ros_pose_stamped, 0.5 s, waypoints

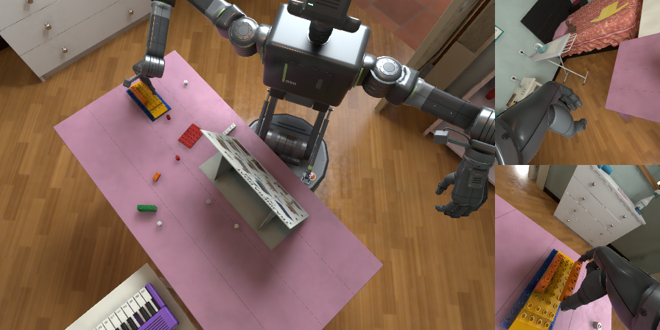R 144 -602 81, 0 1 -100, -50 -87 -1, 63, tips 16 -7 125, 16 98 126, 6 45 62, -10 43 56, -22 42 51. L 388 428 409, 0 0 -100, -97 -25 0, 26, tips 15 -26 124, 21 -67 126, 4 -67 125, -12 -68 122, -28 -70 109. Base. Camera 776 15 1223, -35 -10 -93, -33 94 3
right_pose: {position: {x: 0.1437, y: -0.6017, z: 0.0806}, orientation: {x: -0.966, y: 0.259, z: 0.000, w: 0.005}}
right_gripper: {position: 0.0633}
right_thumb: {thumb_x: 0.0160, thumb_y: -0.0068, thumb_z: 0.1246}
right_index: {index_x: 0.0157, index_y: 0.0976, index_z: 0.1257}
right_middle: {middle_x: 0.0064, middle_y: 0.0452, middle_z: 0.0624}
right_ring: {ring_x: -0.0101, ring_y: 0.0432, ring_z: 0.0556}
right_little: {little_x: -0.0219, little_y: 0.0419, little_z: 0.0505}
left_pose: {position: {x: 0.3884, y: 0.4280, z: 0.4090}, orientation: {x: 0.790, y: -0.613, z: 0.002, w: 0.002}}
left_gripper: {position: 0.0259}
left_thumb: {thumb_x: 0.0151, thumb_y: -0.0263, thumb_z: 0.1244}
left_index: {index_x: 0.0209, index_y: -0.0670, index_z: 0.1256}
left_middle: {middle_x: 0.0041, middle_y: -0.0673, middle_z: 0.1249}
left_ring: {ring_x: -0.0124, ring_y: -0.0683, ring_z: 0.1216}
left_little: {little_x: -0.0276, little_y: -0.0702, little_z: 0.1091}
base: {forward: 0.0000, left: 0.0000, turn_left: 0.000}

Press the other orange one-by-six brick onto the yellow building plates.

right_pose: {position: {x: 0.1445, y: -0.6023, z: 0.0605}, orientation: {x: -0.966, y: 0.259, z: -0.001, w: 0.005}}
right_gripper: {position: 0.0474}
right_thumb: {thumb_x: 0.0161, thumb_y: 0.0292, thumb_z: 0.1267}
right_index: {index_x: 0.0172, index_y: 0.0609, index_z: 0.1253}
right_middle: {middle_x: 0.0064, middle_y: 0.0444, middle_z: 0.0630}
right_ring: {ring_x: -0.0104, ring_y: 0.0427, ring_z: 0.0558}
right_little: {little_x: -0.0213, little_y: 0.0415, little_z: 0.0514}
left_pose: {position: {x: 0.3888, y: 0.4275, z: 0.4091}, orientation: {x: 0.790, y: -0.613, z: 0.001, w: 0.002}}
left_thumb: {thumb_x: 0.0151, thumb_y: -0.0264, thumb_z: 0.1244}
left_index: {index_x: 0.0209, index_y: -0.0671, index_z: 0.1256}
left_middle: {middle_x: 0.0041, middle_y: -0.0670, middle_z: 0.1254}
left_ring: {ring_x: -0.0125, ring_y: -0.0690, ring_z: 0.1217}
left_little: {little_x: -0.0275, little_y: -0.0700, little_z: 0.1091}
base: {forward: 0.0004, left: 0.0001, turn_left: 0.000}
